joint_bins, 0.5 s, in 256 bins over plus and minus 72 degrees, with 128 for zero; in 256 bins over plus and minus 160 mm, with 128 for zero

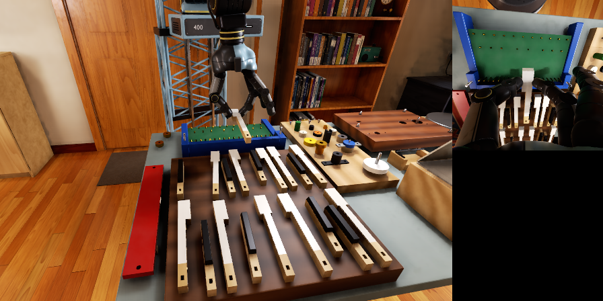R joints 21 38 10 126 -6 17 -82, 561 -88 91, 1 8 -100, 26 96 8, 17, tips 0 -21 175, 30 96 176, 0 19 177, -30 96 176. Torso joints 580. Camera 1136 -387 337, -78 37 -51, 42 91 1

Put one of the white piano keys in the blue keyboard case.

108 124 127 143 132 116 144 4 128 128 128 128 128 128 128 128 128 128 128 128 128
